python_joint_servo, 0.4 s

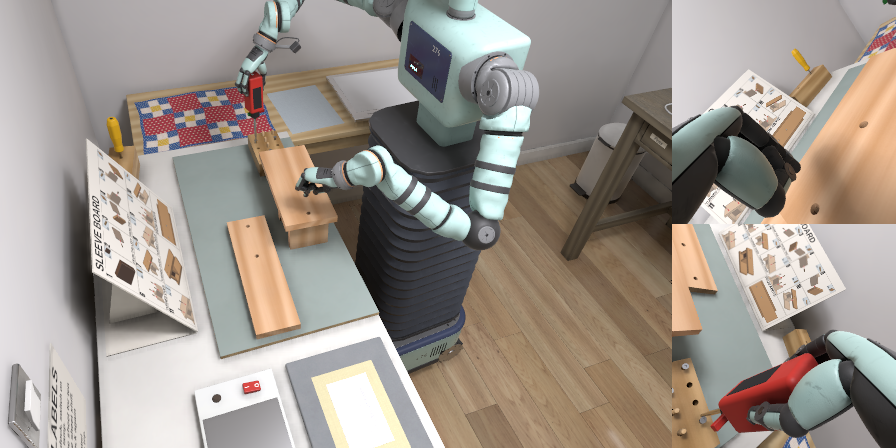R joints 44 82 -44 125 81 -68 55, 441 -272 1099, 4 -4 -100, 93 37 2, 34, tips 19 13 104, 15 61 105, 2 59 105. L joints 15 29 -20 124 56 -75 31, 435 111 1030, 23 -26 -94, -80 51 -33, 0, tips 18 -37 68, 14 -40 104, 5 -37 62. Torso joints 369. Base. Camera 800 982 1867, -33 -63 -70, -91 41 5
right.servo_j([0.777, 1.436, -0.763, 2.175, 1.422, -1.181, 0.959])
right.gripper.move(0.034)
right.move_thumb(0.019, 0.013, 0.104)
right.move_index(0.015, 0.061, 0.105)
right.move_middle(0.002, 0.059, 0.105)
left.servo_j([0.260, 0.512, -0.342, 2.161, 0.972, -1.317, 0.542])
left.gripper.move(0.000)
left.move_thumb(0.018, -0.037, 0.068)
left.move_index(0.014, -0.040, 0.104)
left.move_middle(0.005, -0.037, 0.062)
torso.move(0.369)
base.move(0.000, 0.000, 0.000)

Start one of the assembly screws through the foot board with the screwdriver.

right.servo_j([0.785, 1.442, -0.760, 2.179, 1.434, -1.188, 0.961])
right.gripper.move(0.019)
right.move_thumb(0.019, 0.063, 0.079)
right.move_index(0.017, 0.028, 0.090)
right.move_middle(0.004, 0.040, 0.097)
left.servo_j([0.259, 0.513, -0.342, 2.163, 0.972, -1.317, 0.542])
left.move_index(0.015, -0.039, 0.104)
